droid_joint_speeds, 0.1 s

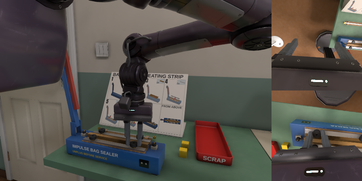R joints 71 52 -92 125 -83 -19 -29, 332 -175 89, 0 0 -100, -19 98 0, 24. L joints 138 44 -130 96 -84 32 132, 494 288 347, 0 0 -100, 0 -100 0, 110. Torso joints 776. Base. Camera -130 -349 341, 92 33 -18, 34 -94 0

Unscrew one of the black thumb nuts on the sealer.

[0.05, -0.04, -0.06, 0.01, -0.01, -0.02, -1.49, 0.80, 0.00, 0.00, 0.00, 0.00, 0.00, 0.00, 0.00, 0.00, 0.000, 0.000, 0.000, 0.00]
